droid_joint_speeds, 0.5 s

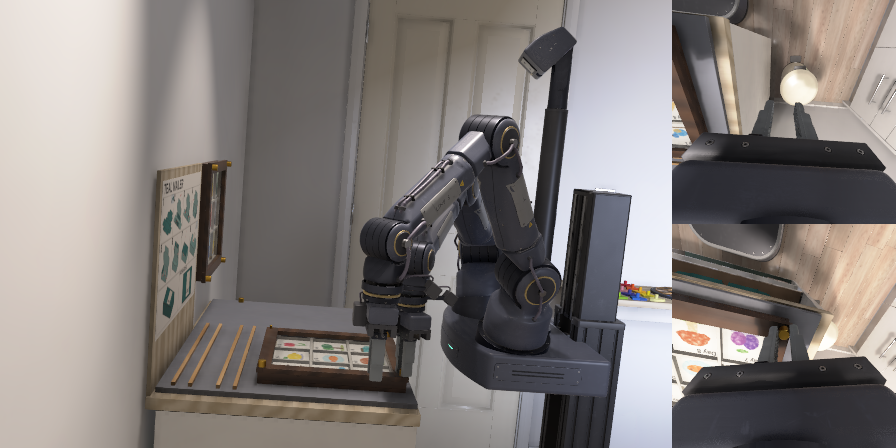R joints -65 77 -7 57 -2 64 45, 321 308 900, -1 0 -100, -33 94 1, 15. L joints 13 26 -33 89 -2 55 -40, 400 506 959, 0 0 -100, -1 100 0, 28. Torso joints 536. Base. Camera 521 1636 1332, -3 -99 -11, -100 2 8

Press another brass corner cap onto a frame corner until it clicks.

[0.01, 0.01, 0.00, -0.01, 0.00, 0.00, 0.00, 0.75, 0.00, 0.00, 0.00, 0.00, 0.00, 0.00, 0.00, 0.75, 0.000, 0.000, 0.000, 0.000]
